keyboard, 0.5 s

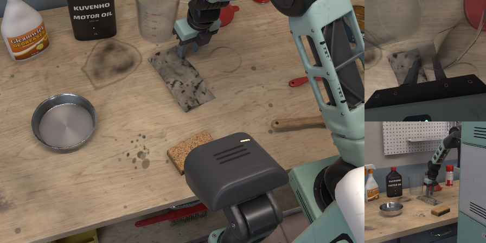R 81 930 770, -14 99 7, 86 9 51, 34. Camera 952, 6 86 50, 100 -7 0

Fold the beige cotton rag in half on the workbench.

> d4 r18 s5 i1 l2 z15
